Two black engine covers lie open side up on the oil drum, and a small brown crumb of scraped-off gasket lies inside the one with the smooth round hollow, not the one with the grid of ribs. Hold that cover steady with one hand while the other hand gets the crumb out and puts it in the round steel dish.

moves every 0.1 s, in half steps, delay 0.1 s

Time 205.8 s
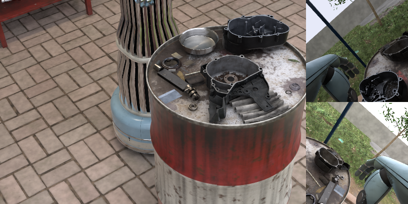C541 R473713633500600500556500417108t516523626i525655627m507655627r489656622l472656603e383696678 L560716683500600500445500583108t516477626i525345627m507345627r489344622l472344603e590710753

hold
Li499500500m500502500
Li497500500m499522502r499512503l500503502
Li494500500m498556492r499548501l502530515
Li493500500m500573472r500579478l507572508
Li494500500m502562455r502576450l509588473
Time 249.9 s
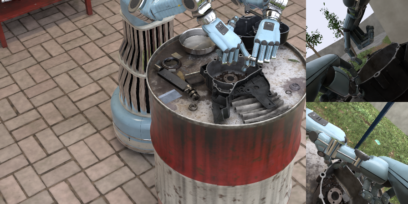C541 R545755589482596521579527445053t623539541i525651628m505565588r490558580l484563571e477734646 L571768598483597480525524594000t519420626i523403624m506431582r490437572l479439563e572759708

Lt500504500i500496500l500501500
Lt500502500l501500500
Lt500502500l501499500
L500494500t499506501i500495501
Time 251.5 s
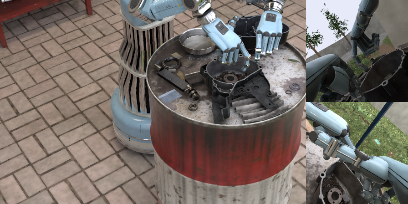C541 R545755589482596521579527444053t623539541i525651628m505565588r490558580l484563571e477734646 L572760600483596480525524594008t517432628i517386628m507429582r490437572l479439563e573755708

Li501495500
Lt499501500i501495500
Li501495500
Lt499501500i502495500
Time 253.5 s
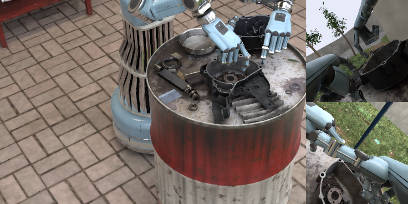C541 R545755589482596521578527444053t623539541i525651628m505565588r490558580l484563571e477734646 L581765607483597482526522594028t516440629i524360627m506431582r490437572l479439563e578759713

L500500500t499501500
Li500498500
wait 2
R499500501 L499498501t499501500
hold
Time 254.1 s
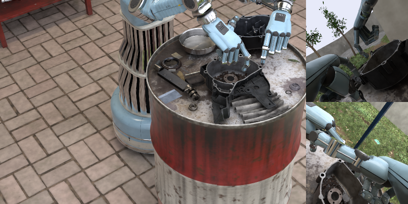C541 R545755589482596521579527444053t623539541i525651628m505565588r490558580l484563571e477734646 L581765607483597482526522594030t516441629i524358627m506431582r490437572l479439563e578759713

hold
hold
Lt499501500
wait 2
Lt499497501i500497501
L500502500
Lt499497500i500497501
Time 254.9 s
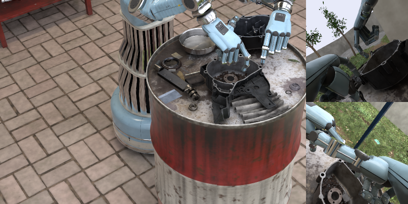C541 R545755589482596521579527444053t623539541i525651628m505565588r490558580l484563571e477734646 L581765607483597482526522594030t515439630i524355627m507431582r490437572l479439563e578759713

L500502503t500496499i500496500
Lt500497499i500496500
Lt500499500i501496500
Lt499502500i500496500
Lt499501500i500496500
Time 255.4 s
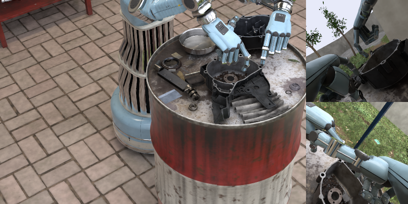C541 R545755589482596521579527444053t623539541i525651628m505565588r490558580l484563571e477734646 L581765607483597482526522594032t516438630i525350628m506430582r490437572l479439563e578759714

R500502503499498499500 Lt499499500i500496500
R503516506497492494500 L497500497t499499500i500497500
R502532509498486491500 L495500494
R502542511496484490500 L493502495t500499500
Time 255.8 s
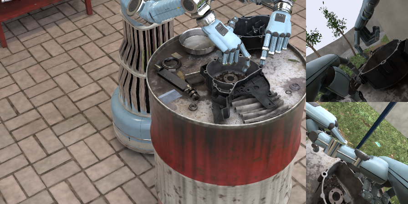C541 R546759590484597518582523448053t623539541i525651628m505565588r490558580l484563571e473740645 L581766607483597482526522594034t515438630i525345627m506430582r490437572l479439563e578759713

R504542513496484490500 L496502498
R505542512498482489500 L499504501
R507542507499482490500 Lt499498500
R507544505499482490500 L500502503
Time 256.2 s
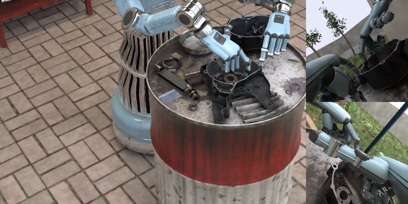C541 R547768592490598514590515459053t623539541i525651628m505565588r490558580l484563571e468751643 L580767606483597482526522594032t516437630i525345627m507431582r490437572l479439563e578760713

R508542506500482492500 L500502506t500498500
R507538502500486494500 Lt500497499
R507532499500492497500 Lt500499500
R504518499 Lt499502500i501500500
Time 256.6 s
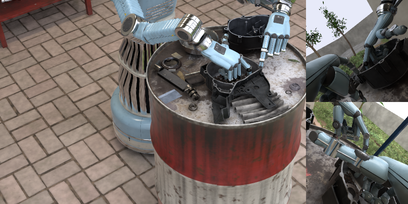C541 R549777592493599513594511469052t623539541i525650628m505565588r490558580l484563571e468756644 L580767607483597482526522594031t516435629i524344627m506430582r490437572l479439563e578761714

Ri500501499 Lt499504500i501501500
R500502500 Lt499502500
Ri501503498 Lt499501500i501501501
Lt499501500i500501501
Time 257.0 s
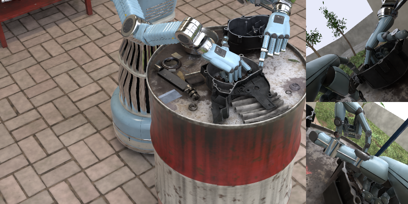C541 R549778592493599513595511469053t623539541i525650627m505565588r490558580l484563571e468756644 L580767607483597482526522594034t516438630i525345627m506430582r490437572l479439563e578761714

Ri501504499 Lt499500500
Ri500503500 Lt500499500i499502501
Ri499503500 Li499502501
Ri498501501 Li499502501
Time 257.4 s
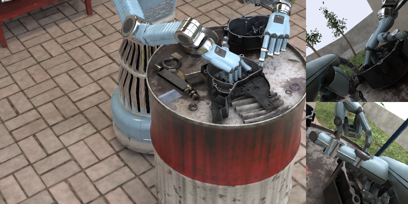C541 R549778592493599513594511469054t623539541i526653627m505565588r490558580l484563571e468756644 L580767607483597482526522594034t516438630i525345628m507430582r490437572l479439563e578761714

Ri497499501 Lt500499500
Ri497497501 Lt499499500i499502500
R500504503499504499500i498496500 L501502501i500501500
R500506506496508496500i500498499 Lt499499500
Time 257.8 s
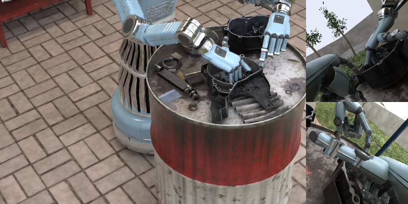C541 R549778593493599513594511468052t623539541i523650628m505565588r490558580l484563571e468757644 L580767607483597482526522594032t516437630i524345627m507431582r490437572l479439563e578761714

R500506506497510494500i502500499 L500504503t500498500i502501500
R498504507497510494500i502502499 L500504503
R500506506497510494500 L501504504
R500504506499508496500 Lt499500500i501503502
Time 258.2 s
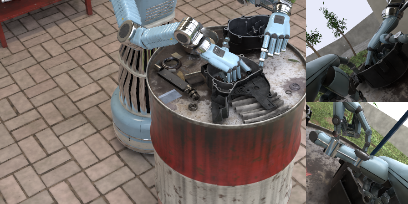C541 R549779594499599511592506461052t623539541i525650627m505565588r490558580l484563571e463763644 L581767608483597481526523594032t516436630i526344626m507430582r490437572l479439563e578762714

Ri501502500 Li500504503
Ri501503500 Li499505503
R500502500500500500500 Lt500499500i498505503
Ri500503500 Li498504502
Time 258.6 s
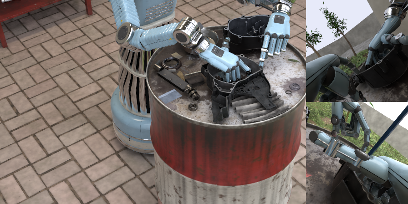C541 R549780594500599510591505459053t623539541i526651628m505565588r490558580l484563571e462764644 L581767608483597481526523594031t516436630i525345628m507431582r490437572l479439563e578762714

Ri499503500 L500504500i498503501
Ri498502500 Li499503500
R500502500 Li500501499
Ri498501498 Li502501499
Ri498500498 Lt499500500i503500499
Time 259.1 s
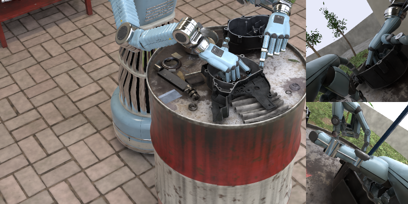C541 R549780594500599510591504460053t623539541i525652628m505565588r490558580l484563571e462764644 L580767608483597481526523594031t516435630i524345627m507431582r490437572l479439563e578762714

Ri499501497 Li503501500
Ri500500498 Li503501501
Ri501501500m500500501 Lt499499500i501503503
Ri502501502m499499501 Li499504504
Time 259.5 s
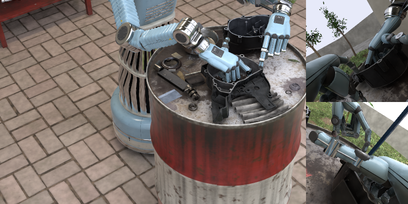C541 R549780594500599510591505460053t623539541i524651626m505565588r490558580l484563571e462764644 L581768608483597482526523594032t516435630i527343626m507431582r490437572l479439563e578762714

Ri502498503m499499502 Li497504504
R500500500i502497504 Lt499500500i495506504
Ri501498503 Li495506502
R500498497501498504500i500501500m501501500 Li496505501
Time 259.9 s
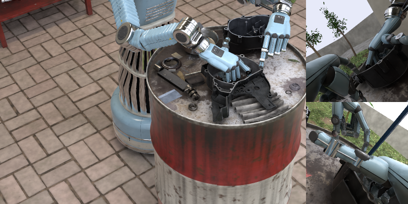C541 R549780594500599510591505459051t623539541i526649629m504564590r490558580l484563571e462764644 L581767608483597481526523594031t516435630i524345629m507430582r490437572l479439563e578762714

R500494494504492510500i499502498m501501499 Lt500499500i499500498
R500490492505488514500i497505496m501501498 Li503497497
R500488492505488517500i495505495m500500499 Li506496496
R500488494504492513500i495504495 Li507498498
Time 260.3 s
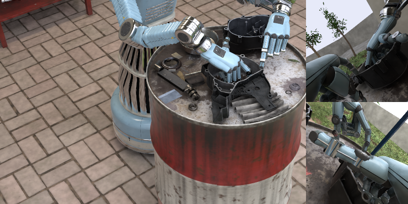C541 R549778593491599513593513466053t623539541i525651627m505564589r490558580l484563571e469755644 L581768608483597481526523594032t516435630i523343626m507430582r490437572l479439563e578762714

R500494497501496507500 Li507502500
Ri500501500 Lt499500500i503506504
Ri504498503 Li499506505
Ri506495505 Li493504504
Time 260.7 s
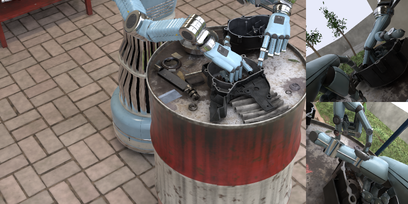C541 R549777592486598514593518469054t623539541i522653625m505564589r490558580l484563571e471752644 L581768608483597482526522594032t516435630i530342626m507430582r490437572l479439563e578762714

Ri505495505 Li492505504
Ri501499501 Li493507504
Ri498501499 Li493509503
Ri498502498 Li496507502
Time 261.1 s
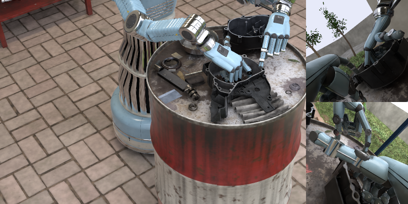C541 R548777592486598514593518468052t623539541i527649629m505564589r490558580l484563571e471752644 L580767607483597481526523594032t516435630i523344629m507430582r490437572l479439563e578762714

Li499503500
Li504500498
L501506501i507498497
Li507498497
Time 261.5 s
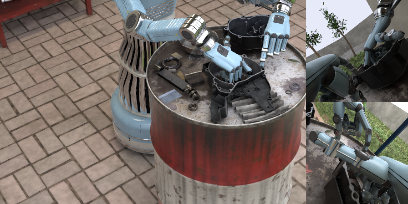C541 R549777592486598514593518468053t623539541i525651627m505564589r490558580l484563571e471752644 L580767608483597481526523594031t516435630i524344626m507430582r490437572l479439563e578762714

Li507499499
L500502500i504502502
R499498501 Li500504505
R503496506500506500500 L499500501i494504504
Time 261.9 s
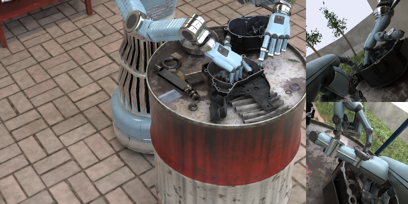C541 R549777592486598514593518468053t623539541i525651627m505564589r490558580l484563571e471752644 L581768608483597482526523594033t516435630i530342625m507430582r490437572l479439563e578762714

R507496510499514499500 Li492504504
R508494515499518496500 Lt499500500i492507504
R509494516499520496500 Li493509503
R512496516500520497500 Li495508502
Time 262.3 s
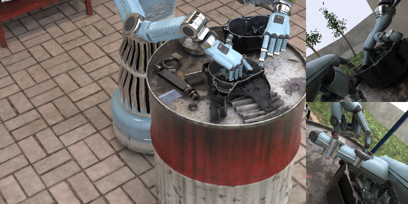C541 R550776595490598515589516456053t623539541i525651627m505564589r490558580l484563571e468757644 L580767607482597481526523594032t516435630i522344629m507430582r490437572l479439563e578762714

R512498516499520499500 Lt500499499i499504500
R512498516497520500500e493506498 L503506500t500499500i504501499
R512500513499520501500 Lt499500500i507499498
R512500513499520501500 Lt499503500i507500498
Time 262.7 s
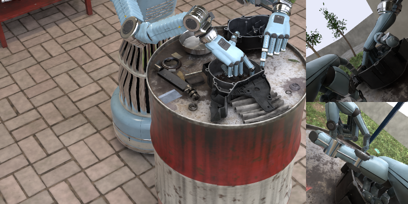C541 R552776598492599515582515444053t623539541i525651627m505564589r490558580l484563571e467759644 L580767607483597481526523594032t516436630i523345627m506430582r490437572l479439563e578762714

R512500513497520500500 Lt499501500i507500499
R511502515497520500500 L499502501i504502502
R511502515497518503500 Lt499500500i500504504
R509508513496516501500 L500502503t499500500i495504504
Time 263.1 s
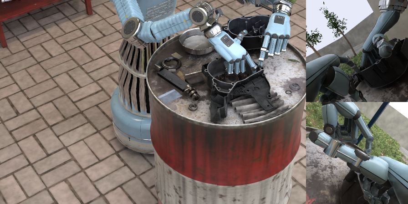C541 R556776601493599514571514431053t623539541i525651627m505564589r490558580l484563571e469760645 L581767608483597481526523594034t516437630i530343626m507430582r490437572l479439563e578762714

R507514510496512498500 L501502501t499499500i492504504
R501516504499506499500 Li493505504
R496506498501502501500 Lt500499500i493507503
R494500497 Lt500498500i496507502
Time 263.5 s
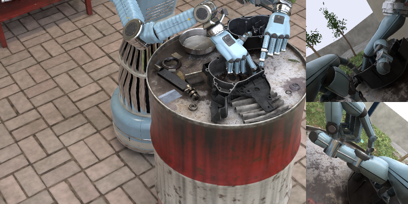C541 R556779602495599512567513427053t623539541i525651627m505564589r490558580l484563571e469762645 L580767608483597481526523594033t516436630i523343629m507431582r490437572l479439563e578762714

R494498497 L501504501i499502500
R493498498 Li504499498
R493500498 Lt499500500i507497497
R493500498 Lt499501500i507497496
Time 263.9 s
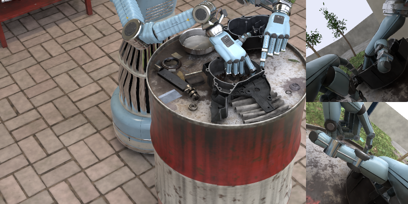C541 R555779601494599513567513427053t623539541i525651627m505564589r490558580l484563571e468762645 L581767608483597481526523594032t516435630i523343627m507430582r490437572l479439563e578762714

R493500498 Li507500498
R493500498501500501500 Lt499500500i504503501
R494500500i499499501 Lt499500500i500507504
R492500500i498498501 Li495504504
